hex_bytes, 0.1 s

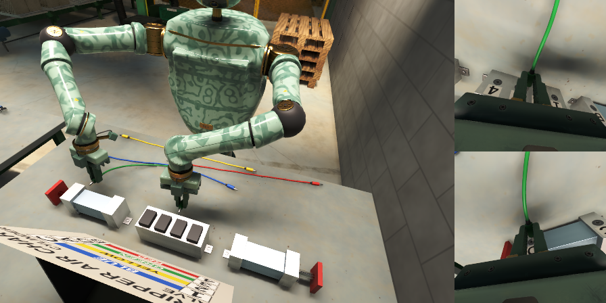R -404 618 502, -5 99 -13, 92 -1 -40, 13. L -99 617 413, -2 99 -13, 99 -1 -17, 13. Base. Camera 1532, 5 68 73, 100 -7 0

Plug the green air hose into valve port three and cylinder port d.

8067E08487EC803784FFF8027CC84480A808878FFF800800800
